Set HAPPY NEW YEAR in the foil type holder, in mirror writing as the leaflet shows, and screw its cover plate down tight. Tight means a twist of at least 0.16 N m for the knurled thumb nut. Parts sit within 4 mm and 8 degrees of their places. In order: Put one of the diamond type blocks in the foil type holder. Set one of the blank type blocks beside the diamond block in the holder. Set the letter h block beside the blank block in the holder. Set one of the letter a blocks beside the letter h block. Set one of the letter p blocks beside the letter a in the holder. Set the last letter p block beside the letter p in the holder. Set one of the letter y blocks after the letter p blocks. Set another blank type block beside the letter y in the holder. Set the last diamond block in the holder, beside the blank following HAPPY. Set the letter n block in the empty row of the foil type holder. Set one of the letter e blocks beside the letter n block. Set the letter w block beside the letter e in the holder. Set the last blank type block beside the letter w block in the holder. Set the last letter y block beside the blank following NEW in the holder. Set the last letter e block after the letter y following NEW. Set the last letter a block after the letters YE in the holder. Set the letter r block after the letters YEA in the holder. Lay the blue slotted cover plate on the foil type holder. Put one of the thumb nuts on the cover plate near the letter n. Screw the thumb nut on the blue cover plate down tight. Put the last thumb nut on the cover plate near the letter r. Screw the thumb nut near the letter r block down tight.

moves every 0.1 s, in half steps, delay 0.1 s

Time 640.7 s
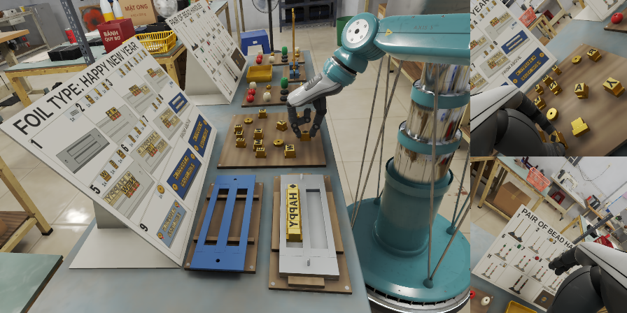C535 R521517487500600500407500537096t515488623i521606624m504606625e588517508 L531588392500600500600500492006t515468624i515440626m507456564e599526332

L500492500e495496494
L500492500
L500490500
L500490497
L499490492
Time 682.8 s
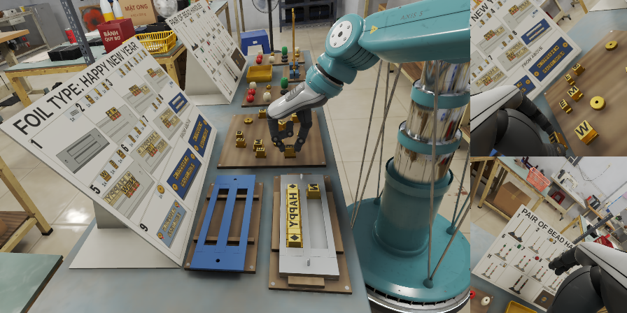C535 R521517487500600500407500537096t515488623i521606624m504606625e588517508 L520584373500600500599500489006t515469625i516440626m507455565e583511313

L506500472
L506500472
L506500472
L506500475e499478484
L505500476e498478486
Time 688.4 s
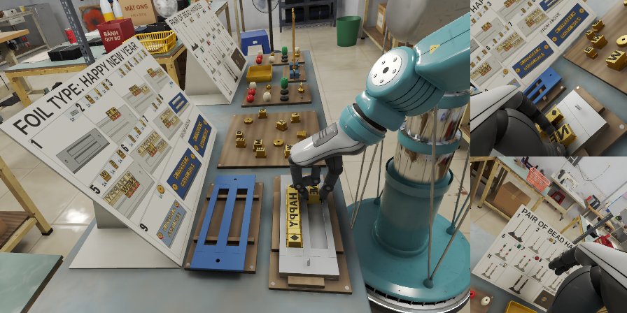C535 R521517487500600500407500537096t515488623i521606624m504606625e588517508 L526590344499600499599501487006t515469625i516440626m507455565e589494302

Lt500502500i500498500
Lt500502500i500498500
Lt500503500i499497500
Lt500502500i499496500m500500502
Lt500499499i500497499m500499503
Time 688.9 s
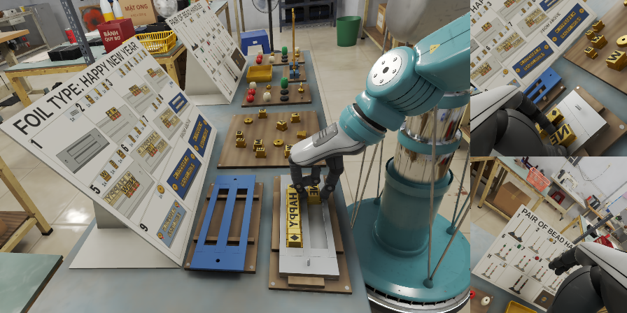C535 R521517487500600500407500537096t515488623i521606624m504606625e588517508 L526590344499600499599501487012t515473625i515437626m507455565e589494302

Li500499499m500501506
Lt500498500m500502504
Lm500501504
hold
hold
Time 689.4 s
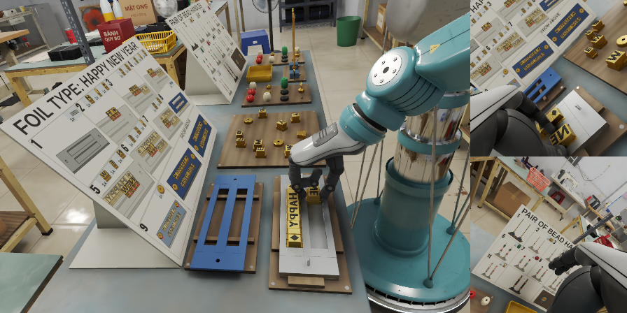C535 R521517487500600500407500537096t515488623i521606624m504606625e588517508 L526590344499600499599501487010t515471625i515436625m507456572e589494302

L500496500
L500492500
L500488500
L499486502m500500501
L500482500
L503478500m499500502
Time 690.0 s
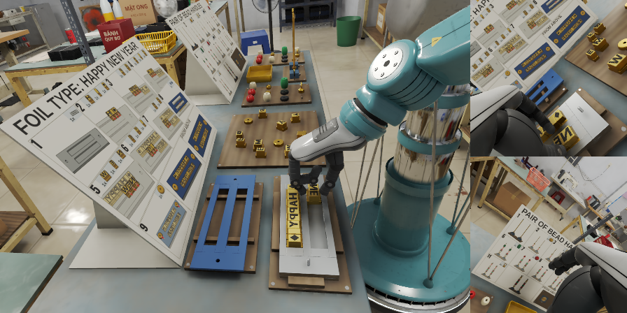C535 R521517487500600500407500537096t515488623i521606624m504606625e588517508 L526587344499600499599501487010t515471625i515435625m507456572e589492301

L500478503
L497482510t500503500i500497500
L494490521
L493496532500498500500i500498500
L493498542
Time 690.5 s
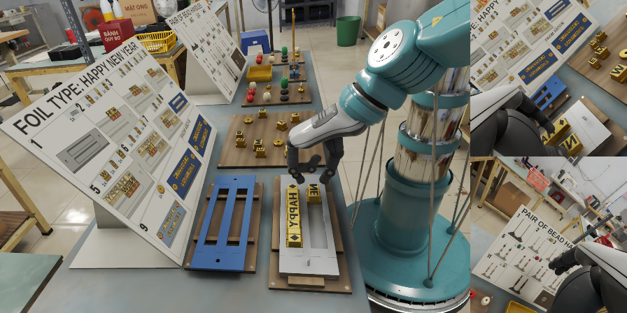C535 R521517487500600500407500537096t515488623i521606624m504606625e588517508 L525582347499600499599501487014t515473625i515433625m506456574e587490301

L496498549500498500500e488530513
L498500553500498500500e490534517
L496500555
L494500555501498498500
L492500554
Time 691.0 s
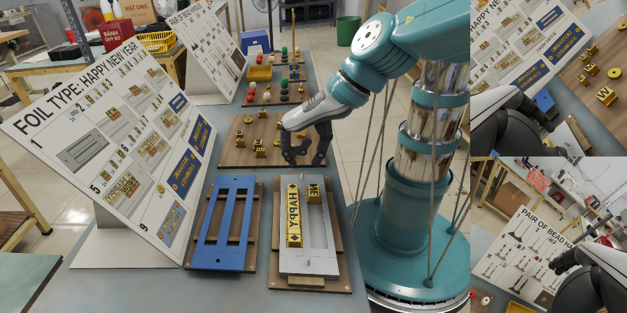C535 R521517487500600500407500537096t515488623i521606624m504606625e588517508 L524582361499600499599500489014t515474625i515433625m506456574e585500306

L490498553502498501500
L490498550502498501500
L492498551500498500500
L492498554500498500500
L496500549
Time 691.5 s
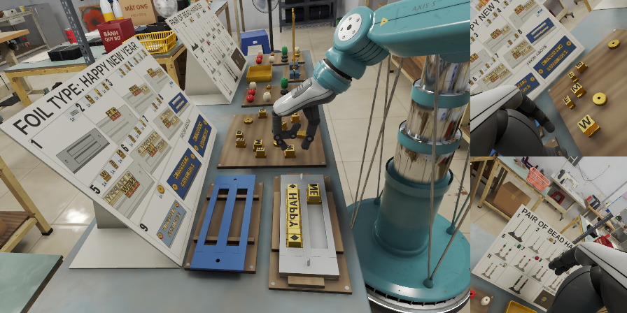C535 R521517487500600500407500537096t515488623i521606624m504606625e588517508 L522582373500600500600500491014t515474625i515433625m506456574e584510312

L498504539501498498500
L500512527
L498520516
L500522507
L502520501
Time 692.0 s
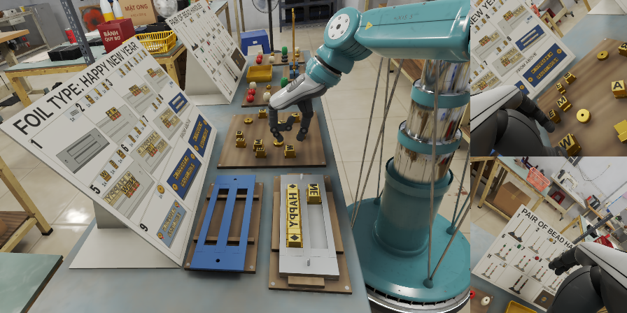C535 R521517487500600500407500537096t515488623i521606624m504606625e588517508 L521585383500600500600500492014t515474625i515433625m506456574e584518321

L501512498
hold
L500500500
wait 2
L500502500
L499504502e496500499
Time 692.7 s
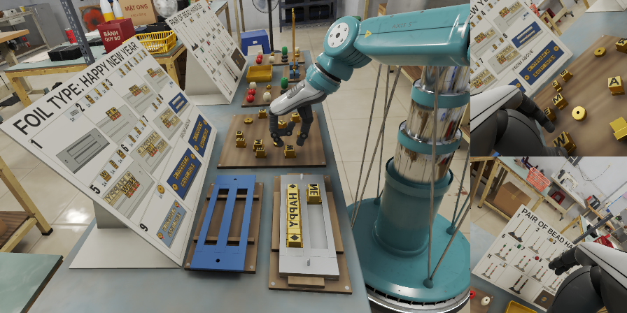C535 R521517487500600500407500537096t515488623i521606624m504606625e588517508 L521587383500600500600500492014t515474625i515433625m506456574e584519321

L499508502e496502499
L500512500e499502502
L500514500
L498514499
L499510502
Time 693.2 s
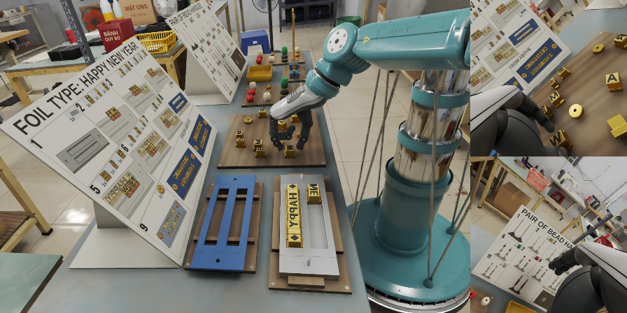C535 R521517487500600500407500537096t515488623i521606624m504606625e588517508 L521590383500600500600500492014t515474625i515433625m506456574e584520322

L499506502
hold
L500502500
Lt500496500i500502500
Lt500494500i500504500
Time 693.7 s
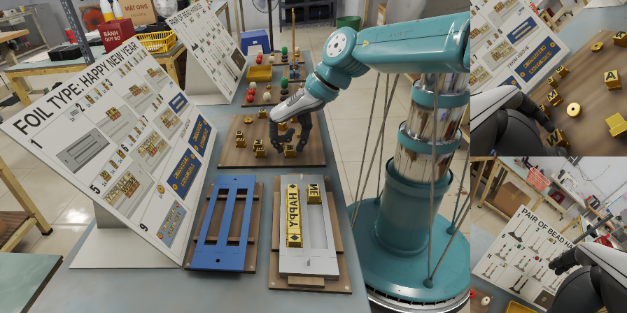C535 R521517487500600500407500537096t515488623i521606624m504606625e588517508 L521591383500600500600500492014t515473625i516433625m506456574e584520323

Lt500494500i500504500
Lt500495500i500504500
Lt500495500i500504500
Lt500500499i500502500
Lt500496499i500503499
Lt501493498i501506498m500500497
hold
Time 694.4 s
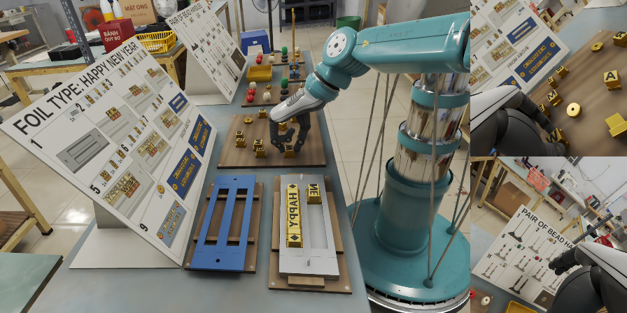C535 R521517487500600500407500537096t515488623i521606624m504606625e588517508 L521591383500600500600500492005t515467625i516438625m506456573e584520323

Lt500493498m500500497
Lt500493498i500506498m500500497
Lm500500497
Lm500500497
hold
Lm500500497
hold
